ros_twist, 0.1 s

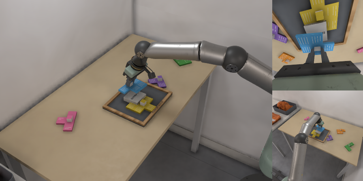R 778 189 94, 36 -4 -93, 11 99 0, 21. Base. Camera 126 1115 965, 43 -64 -63, -83 -55 -1

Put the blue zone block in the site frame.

twist: {linear: {x: 0.082, y: -0.155, z: -0.058}, angular: {x: 0.00, y: 0.01, z: 0.35}}
gripper: {position: 0.000}
cmd_vel: {linear: {x: 0.000, y: 0.000}, angular: {z: 0.00}}
